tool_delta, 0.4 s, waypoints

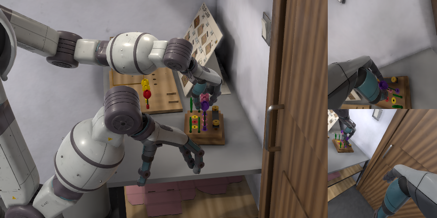R -15 811 1117, 0 100 0, 91 0 42, 119, tips 21 -13 152, 30 130 154, 6 130 155. L 113 918 1665, -9 98 18, -87 1 -49, 15, tips 21 -33 153, 23 -82 155, 9 -56 78. Base. Camera 1068, -2 49 87, 100 3 0

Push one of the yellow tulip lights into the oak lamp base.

R500500500 L485502462501498503512t501509500i499490500m500501507 B500500500
